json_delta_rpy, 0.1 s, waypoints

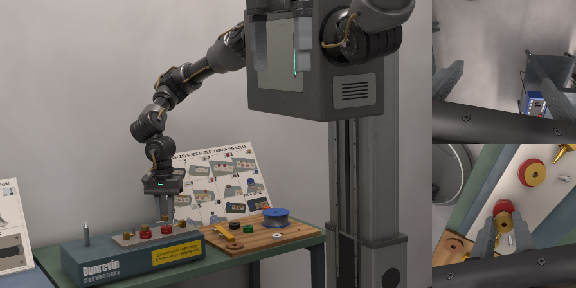R 310 -408 910, 0 0 -100, 78 -62 0, 24. L 411 481 1386, 0 0 -100, 0 100 0, 110. Base. Camera 849 1226 1417, -40 -90 -17, -91 41 -5

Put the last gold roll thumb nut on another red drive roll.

{"right": {"position": {"x": -1.0, "y": -1.0, "z": 0.3}, "rotation": {"roll": 0.0, "pitch": 0.0, "yaw": -0.2}, "grip": 0.00}, "left": {"position": {"x": -0.1, "y": 0.5, "z": -0.2}}, "base": {"forward": 0.0, "left": -0.1, "turn_left": 0.0}}
